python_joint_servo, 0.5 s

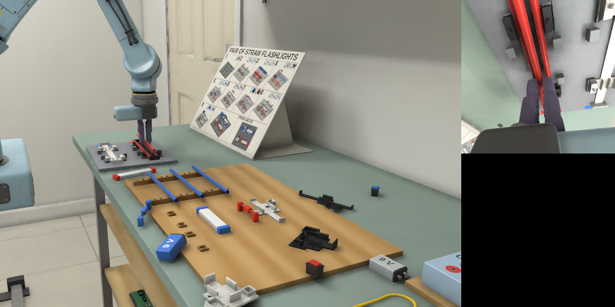R joints -29 38 -25 124 30 30 59, 473 69 45, 0 0 -100, -100 3 0, 6. Torso joints 526. Base. Camera 155 -1092 333, 42 87 -27, 90 -44 0
arm.servo_j([-0.503, 0.664, -0.434, 2.157, 0.515, 0.517, 1.024])
arm.gripper.move(0.006)
torso.move(0.526)
base.move(0.000, 0.000, 0.000)

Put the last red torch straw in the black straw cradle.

arm.servo_j([-0.479, 0.684, -0.404, 2.166, 0.550, 0.478, 1.008])
arm.gripper.move(0.000)
